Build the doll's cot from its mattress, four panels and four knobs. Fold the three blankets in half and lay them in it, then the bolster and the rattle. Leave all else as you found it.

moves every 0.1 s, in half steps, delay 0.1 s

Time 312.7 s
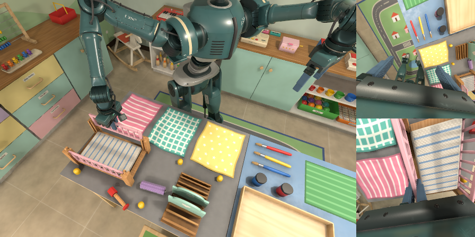C554 R432679364501600500463501407007e426573419 L612608368500600500416500446110e644573433

R500528500
R500528500
R499530503
R500530500e495518485
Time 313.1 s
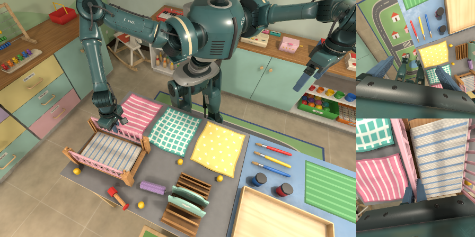C554 R432686364501600500463500407007e425576415 L612608368500600500416500446110e644573433

R500528500e496518487
R500528500
R500526500
R500516500
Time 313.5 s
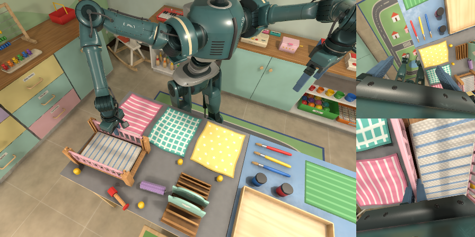C554 R432691364501600500463501407007e424579412 L612608368500600500416500446110e644573433

R500506500500498500500
hold
hold
R500506500500500500520
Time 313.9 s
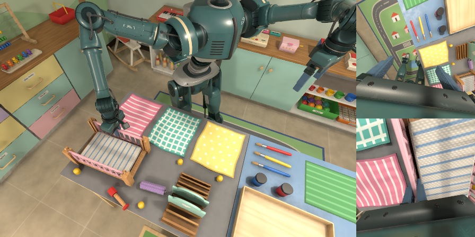C554 R432693364501600500463500407007e424580411 L613608368500600500416500446110e644573433

hold
hold
hold
hold
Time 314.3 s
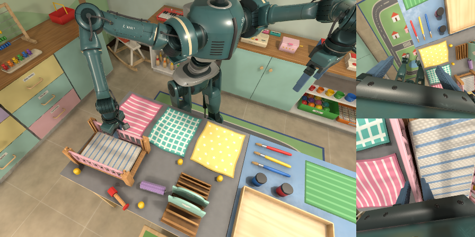C554 R432694364501600500463500407027e424580411 L612608368500600500416500446110e644573433

hold
hold
R500458500
R501418497500500500505
R509404490e510464549
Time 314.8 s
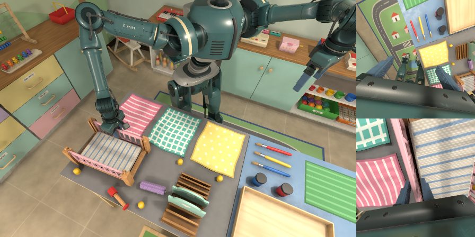C554 R432691364501600500463500407027e424579412 L612608368500600500416500446110e643573433

R521414476e508478529
R539434453500500500497
R554454435
R564472428502498499500
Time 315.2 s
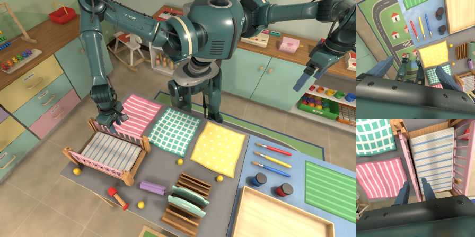C554 R436672359500600499464499407030e426573418 L612608368500600500416500446110e644573433

R566482427
R569492428500500500500
R573498429
R576502432498502501500e503552427
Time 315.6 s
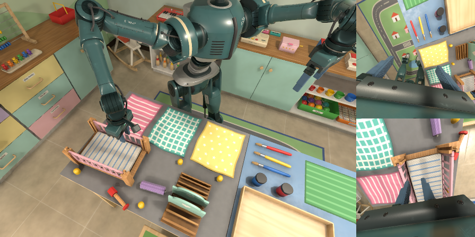C554 R450668344500600501464501407029e426577405 L612608368500600500416500446110e644573433

R577504434498504501500
R577504434
R577504434500504500500
R577504436500504500500
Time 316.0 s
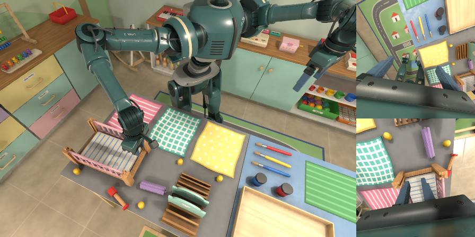C554 R466668329500600500463500407029e428589389 L612608368500600500416500446110e644573433

R578506438500504500500
R579508440
R579508440498504501500
R581508439
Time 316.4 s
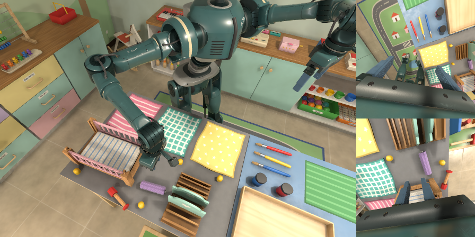C554 R483669316500600501460501408029e435607373 L612608368500600500416500446110e644573433

R581508441
R580516443e578546444
R579526446e582538449
R578534448
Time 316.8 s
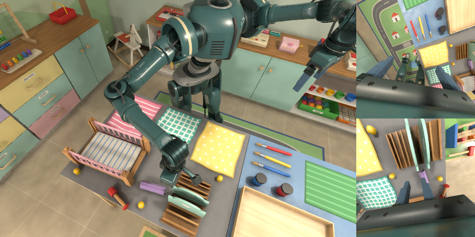C554 R500671303500600500459500409029e451621360 L612608368500600500416500446110e644573433

R571538455
R545526470
hold
hold
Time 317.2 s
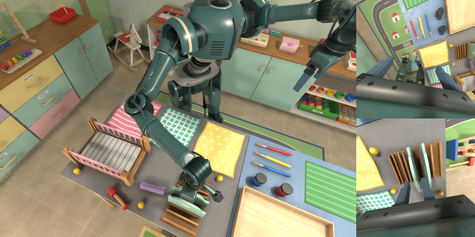C554 R514678294499600500459500409029e467628352 L613608368500600500416500446110e643573433

hold
hold
hold
R503530501500500500503
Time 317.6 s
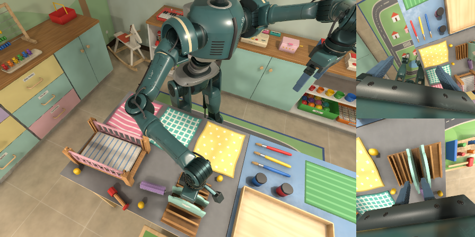C554 R514678294500600500459500409029e467628352 L612608368500600500416500446110e643573433

R505558503500500500495
R503572503
R500566500
R500542500
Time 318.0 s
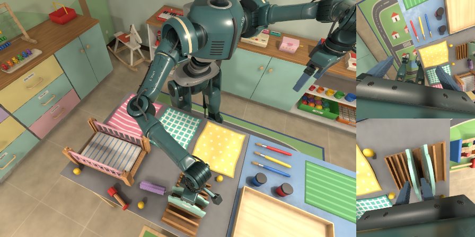C554 R515687294499600500459500409024e468631353 L612608368500600500416500446110e643573433

hold
hold
hold
hold
hold
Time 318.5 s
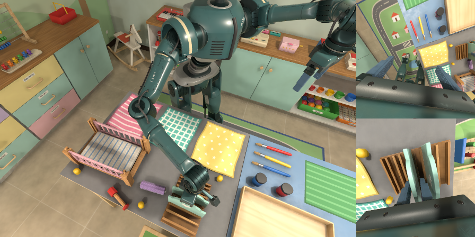C554 R515693294500600500459500409024e468633353 L612608368500600500416500446110e643573433

R500500500500500500476
hold
hold
hold
hold
